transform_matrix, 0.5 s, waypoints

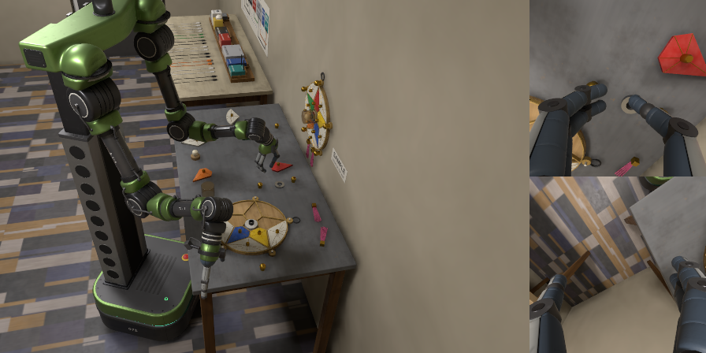R 520 -450 972, 0 0 -100, 0 100 0, 126, tips 0 -75 146, 12 74 147, -12 74 147. L 546 236 888, 0 0 -100, 66 75 -1, 27, tips 0 22 145, 12 -21 146, -12 -22 147. Base. Camera 839 -1263 2110, -15 75 -64, 97 23 4
right matrix: -1.000 0.004 -0.004 0.520 0.004 1.000 0.002 -0.450 0.004 0.002 -1.000 0.972; gripper: 0.126; thumb: 0.000 -0.075 0.146; index: 0.012 0.074 0.147; middle: -0.012 0.074 0.147
left matrix: -0.751 0.660 -0.003 0.546 0.660 0.751 -0.005 0.236 -0.001 -0.006 -1.000 0.888; gripper: 0.027; thumb: 0.000 0.022 0.145; index: 0.012 -0.021 0.146; middle: -0.012 -0.022 0.147
base: 0.000 0.000 0.000

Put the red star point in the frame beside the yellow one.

right matrix: -1.000 0.004 -0.004 0.520 0.004 1.000 0.001 -0.450 0.004 0.001 -1.000 0.972
left matrix: -0.738 0.674 0.004 0.573 0.674 0.738 -0.006 0.339 -0.007 -0.002 -1.000 0.880; middle: -0.012 -0.023 0.146
base: 0.000 -0.001 0.000
